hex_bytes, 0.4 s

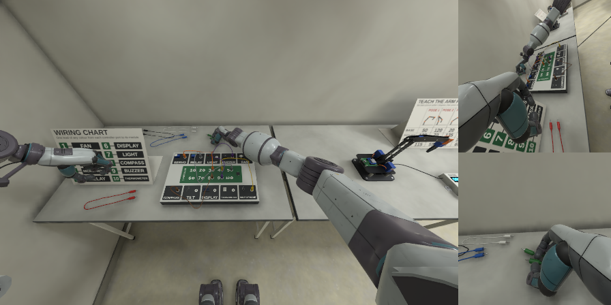R -113 744 721, -66 75 7, 9 -1 100, 3, tips 27 41 130, 27 74 133, 8 55 86. L -500 511 302, 0 100 0, -82 0 -58, 6, tips 24 -40 133, 26 -77 135, 9 -54 92. Base. Head 0 51. Camera 741, 0 77 63, 100 0 0

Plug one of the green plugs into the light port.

7FD800806800800800F708008008007FA80B80D8047FE805800800800800800800F40800800800800800800800800800800800800800800
